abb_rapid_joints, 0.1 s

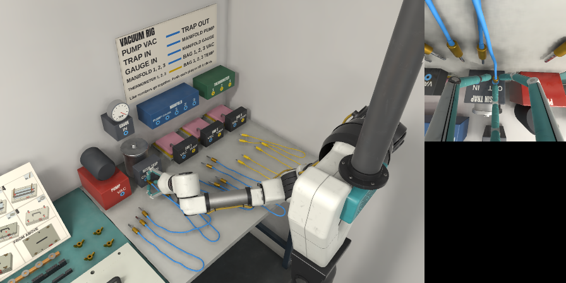R joints 25 10 -54 78 -24 -59 8, 710 -34 42, 80 -7 -59, 35 86 37, 22, tips 0 -18 199, 15 9 199, -15 9 199. Torso joints 532. Base. Camera -149 555 1101, 51 -57 -64, -74 -67 0
MoveAbsJ [24.6,9.6,-54.4,77.7,-24.4,-58.9,7.6], vmax, fine, tool0;
g_MoveTo 21.9;
Set_thumb [0.0,-18.0,199.2];
Set_index [14.8,8.7,199.1];
Set_middle [-14.5,8.5,199.2];
Set_torso [532.1];
Set_base [0.0,0.0,0.0];

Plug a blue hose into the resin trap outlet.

MoveAbsJ [24.8,9.5,-54.4,77.4,-24.3,-58.7,7.5], vmax, fine, tool0;
g_MoveTo 24.0;
Set_thumb [0.0,-18.8,199.5];
Set_index [15.6,9.1,199.7];
Set_middle [-15.5,9.1,199.8];
